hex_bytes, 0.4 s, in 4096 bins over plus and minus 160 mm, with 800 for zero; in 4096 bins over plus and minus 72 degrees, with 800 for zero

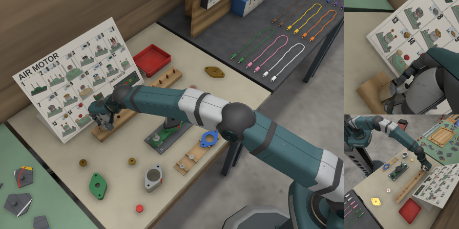R -257 904 601, -2 100 1, -89 -2 46, 25, tips 15 19 124, 15 74 126, 6 43 74. Base. Camera 964, 0 82 58, 100 0 0

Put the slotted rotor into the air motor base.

7FF8077D8800800800EE380D8957E981A7597DD8007FF7DE800800800
